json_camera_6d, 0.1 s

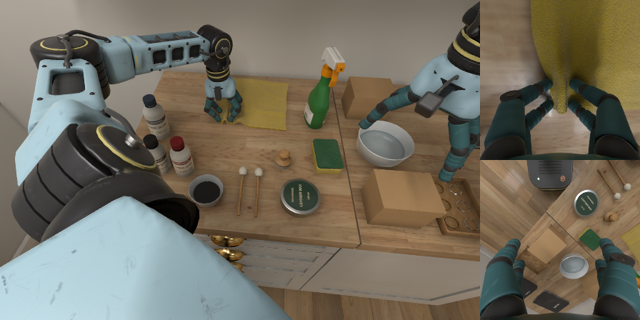R 262 -31 390, 0 60 80, -63 -62 46, 112, tips 19 -66 131, 19 66 131, -19 66 131, -19 -66 131. L -46 -140 768, 7 60 80, 99 3 -10, 23, tips 19 21 131, 19 -18 130, -19 -18 130, -19 20 130. Camera 1416, 0 -60 -80
{"right": {"position": [0.262, -0.031, 0.390], "rotation": [-0.774, 0.506, -0.380, -0.633, -0.620, 0.464], "gripper": 0.112, "thumb": [0.019, -0.066, 0.131], "index": [0.019, 0.066, 0.131], "middle": [-0.019, 0.066, 0.131], "ring": [-0.019, -0.066, 0.131]}, "left": {"position": [-0.046, -0.140, 0.768], "rotation": [0.085, -0.800, 0.594, 0.994, 0.028, -0.105], "gripper": 0.023, "thumb": [0.019, 0.021, 0.131], "index": [0.019, -0.018, 0.130], "middle": [-0.019, -0.018, 0.130], "ring": [-0.019, 0.020, 0.130]}}

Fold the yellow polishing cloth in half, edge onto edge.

{"right": {"position": [0.262, -0.031, 0.391], "rotation": [-0.774, 0.507, -0.380, -0.633, -0.620, 0.464], "gripper": 0.112, "thumb": [0.019, -0.066, 0.131], "index": [0.019, 0.066, 0.131], "middle": [-0.019, 0.066, 0.131], "ring": [-0.019, -0.066, 0.131]}, "left": {"position": [-0.047, -0.138, 0.771], "rotation": [0.086, -0.798, 0.596, 0.994, 0.030, -0.104], "gripper": 0.003, "thumb": [0.019, 0.009, 0.127], "index": [0.019, -0.004, 0.125], "middle": [-0.019, -0.003, 0.125], "ring": [-0.019, 0.004, 0.125]}}
